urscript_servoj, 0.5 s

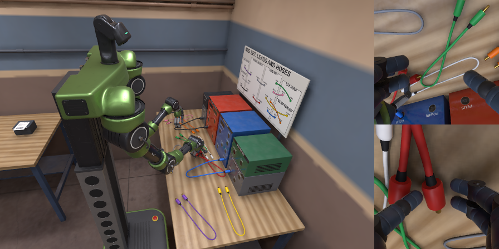R joints -47 27 55 2 -31 -166, 498 276 28, -1 27 -96, -80 -58 -15, 32, tips 0 -25 145, 12 24 146, -12 24 147. L joints 38 -6 126 -5 -79 -155, 405 455 181, 18 -10 -98, 50 86 0, 60, tips 0 39 137, 12 -38 139, -12 -38 139. Torso joints 677. Base. Camera 162 -805 1061, 19 81 -56, 98 -20 4
servoj([-0.8272, 0.4681, 0.9527, 0.0402, -0.5418, -2.9015]) # right
rq_move(191) # right
set_thumb([0.000, -0.025, 0.145]) # right
set_index([0.012, 0.024, 0.146]) # right
set_middle([-0.012, 0.024, 0.147]) # right
servoj([0.6683, -0.1042, 2.1991, -0.0898, -1.3705, -2.7054]) # left
rq_move(135) # left
set_thumb([0.000, 0.039, 0.137]) # left
set_index([0.012, -0.038, 0.139]) # left
set_middle([-0.012, -0.038, 0.139]) # left
set_torso([0.677])
set_base([0.000, 0.000, 0.0000])

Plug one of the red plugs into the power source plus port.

servoj([-0.8276, 0.4746, 0.9250, 0.0410, -0.5197, -2.9021]) # right
set_middle([-0.012, 0.023, 0.147]) # right
rq_move(136) # left
set_middle([-0.012, -0.037, 0.138]) # left
set_base([0.000, 0.000, 0.0003])
